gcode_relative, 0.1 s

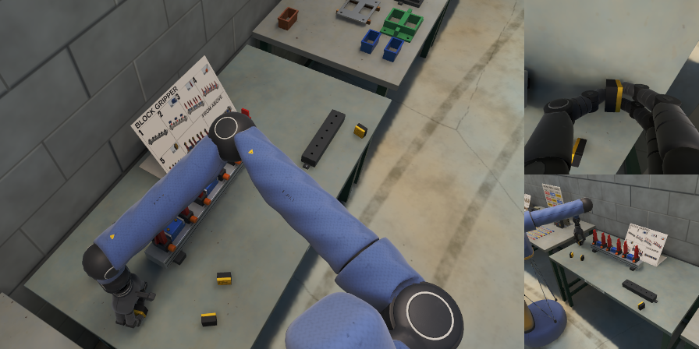R 678 109 51, 0 -1 -100, -52 85 -1, 19, tips 0 -19 176, 15 22 177, -15 22 178. Base. Camera 107 147 1379, 41 -40 -82, -70 -71 0

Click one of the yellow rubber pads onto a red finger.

G91 G1 X2.3 Y-2.6 Z20.6 A0.0 B-0.1 C2.5 S4.1
